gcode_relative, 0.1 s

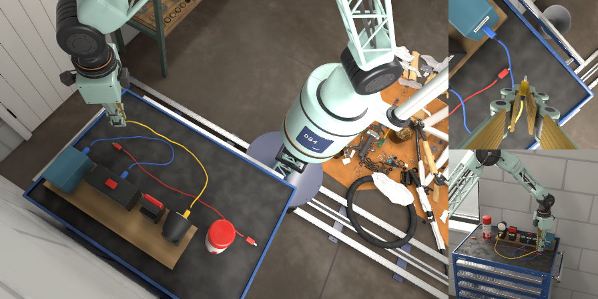R 556 -574 1059, -1 0 -100, -79 -61 1, 12. Camera 832 -154 1825, -42 -12 -90, -49 86 12

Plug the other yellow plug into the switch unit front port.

G91 G1 X9.8 Y7.9 Z0.4 A0.0 B0.0 C7.1 S0.0
